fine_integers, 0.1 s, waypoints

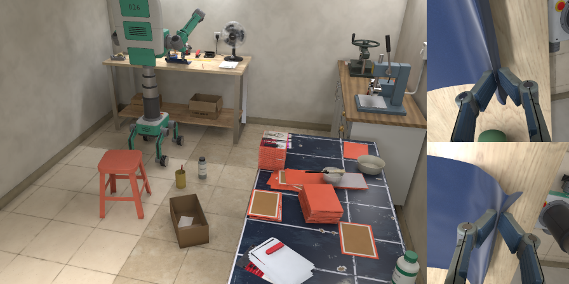R 419 -191 127, -3 0 -100, -100 0 3, 4. L 418 -32 126, -3 0 -100, -100 0 3, 4. Base. Camera -3049 -1515 1156, 85 25 -47, 28 -96 0
41908,-19130,12677,22076,-22004,-332,398,41835,-3163,12593,22084,-21996,-293,393,0,0,0

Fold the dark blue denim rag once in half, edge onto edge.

45458,-19110,13908,21694,-21617,-1153,736,45459,-3178,13937,21704,-21623,-1144,646,-18,-2,-1
